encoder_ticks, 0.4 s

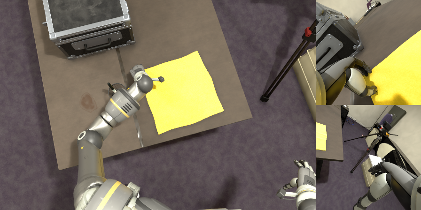R joints 121 84 -81 132 -121 66 -126, 631 -306 255, 0 0 -100, 100 0 0, 81, tips 13 -10 103, 18 89 104, 3 89 105, -11 90 102, -24 88 86. L joints 63 36 -23 84 6 -79 69, 745 386 14, 0 0 -100, -63 -78 -1, 33, tips 12 -16 104, 20 -62 105, 5 -62 105, -8 -34 55, -18 -33 50. Torso joints 82. Camera 451 115 1181, 17 11 -98, 50 -87 -1
3422,3005,1125,3544,676,2797,611,81,13,-10,103,18,89,104,3,89,105,-11,90,102,-24,88,86,2768,2456,1781,3007,2118,1151,2831,33,12,-16,104,20,-62,105,5,-62,105,-8,-34,55,-18,-33,50,82

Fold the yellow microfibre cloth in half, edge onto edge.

3423,3003,1126,3543,677,2798,611,81,13,-10,103,18,89,104,3,89,105,-11,90,102,-24,88,86,2754,2453,1780,3023,2112,1144,2840,18,13,-25,104,20,-53,105,5,-54,105,-8,-34,55,-18,-33,49,82
